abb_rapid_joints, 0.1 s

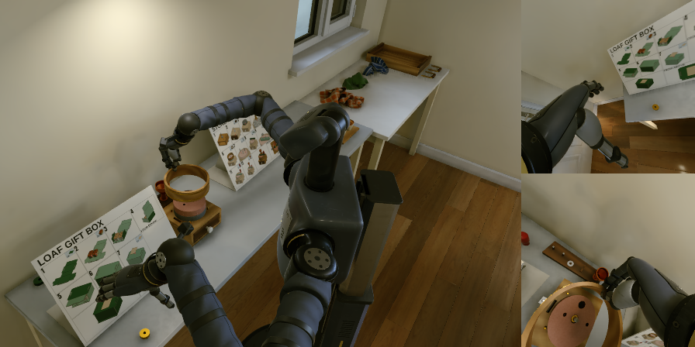R joints 101 66 -95 113 67 -87 79, 521 -335 1043, -11 7 -99, 84 -53 -13, 0, tips 15 38 124, 20 53 126, 4 52 125, -12 47 121, -28 50 109. L joints 99 76 -72 126 83 -81 41, 455 284 1138, 0 0 -100, -98 18 0, 96, tips 15 28 114, 21 -121 114, 4 -122 115, -13 -122 112, -29 -118 91. Torso joints 704. Base. Camera 207 842 1954, 0 -79 -61, -100 -5 7
T_ROB_R: MoveAbsJ [101.4,65.8,-95.4,112.7,67.4,-87.4,79.1], vmax, fine, tool0;
T_ROB_R: g_MoveTo 0.0;
T_ROB_R: Set_thumb [14.9,38.2,123.6];
T_ROB_R: Set_index [20.4,53.1,125.5];
T_ROB_R: Set_middle [4.2,52.2,124.7];
T_ROB_R: Set_ring [-12.1,46.6,121.1];
T_ROB_R: Set_little [-27.8,50.1,109.0];
T_ROB_L: MoveAbsJ [98.5,76.0,-72.5,126.3,82.9,-81.2,40.9], vmax, fine, tool0;
T_ROB_L: g_MoveTo 96.0;
T_ROB_L: Set_thumb [15.3,27.6,114.1];
T_ROB_L: Set_index [20.7,-121.4,114.2];
T_ROB_L: Set_middle [4.2,-121.7,115.4];
T_ROB_L: Set_ring [-12.8,-121.7,111.9];
T_ROB_L: Set_little [-28.6,-118.0,91.1];
Set_torso [703.6];
Set_base [0.0,0.0,0.0];

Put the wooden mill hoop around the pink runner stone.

T_ROB_R: MoveAbsJ [99.8,67.6,-96.1,115.1,63.8,-85.5,80.8], vmax, fine, tool0;
T_ROB_R: Set_thumb [16.8,70.8,106.6];
T_ROB_R: Set_index [19.3,30.0,113.5];
T_ROB_R: Set_middle [4.6,47.0,122.5];
T_ROB_R: Set_ring [-11.3,43.1,119.3];
T_ROB_R: Set_little [-27.8,50.5,109.0];
T_ROB_L: MoveAbsJ [98.6,76.0,-72.5,126.4,82.9,-81.3,40.9], vmax, fine, tool0;
T_ROB_L: Set_thumb [15.2,27.4,114.2];
T_ROB_L: Set_index [21.0,-121.6,114.1];
T_ROB_L: Set_middle [4.2,-121.6,115.4];
T_ROB_L: Set_ring [-12.9,-121.9,111.8];
T_ROB_L: Set_little [-28.5,-118.1,91.9];
